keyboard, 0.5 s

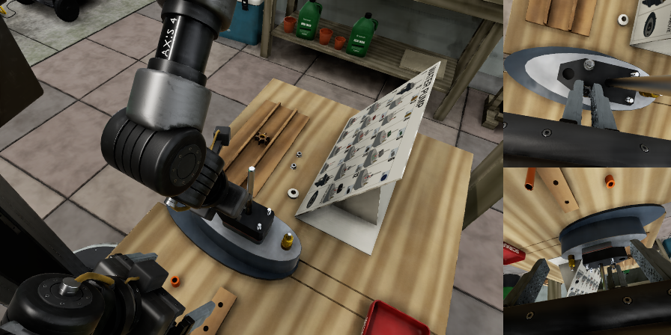R -87 477 160, 35 81 47, -80 0 60, 110. L -19 505 326, 22 90 38, 87 0 -50, 12. Base. Camera 1468, 4 77 63, 100 -5 0

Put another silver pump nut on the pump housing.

L> a2 f4 w1 x12
